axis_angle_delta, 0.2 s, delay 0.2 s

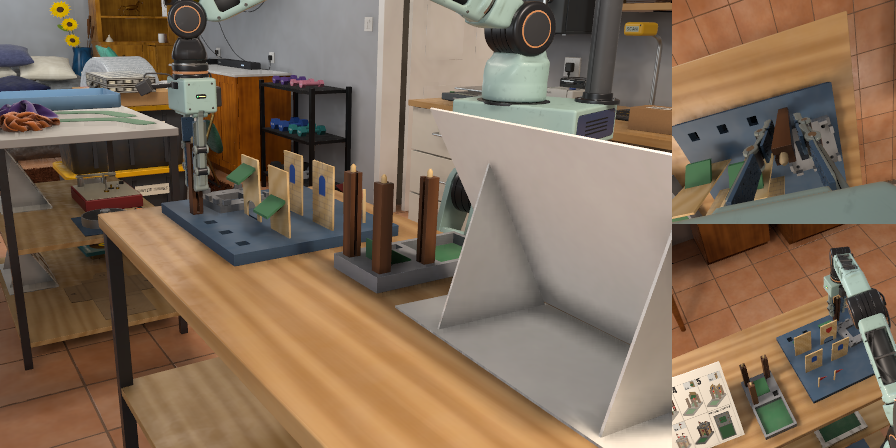R 601 -338 910, 0 0 -100, -29 -96 0, 34. Base. Camera 1335 655 1183, -72 -63 -29, -66 75 1

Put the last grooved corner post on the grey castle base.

position: 0.0 0.0 0.1; rotation: -0.74 -0.67 0.00 0.5; gripper: 0.1
base: 0.0 0.0 0.0
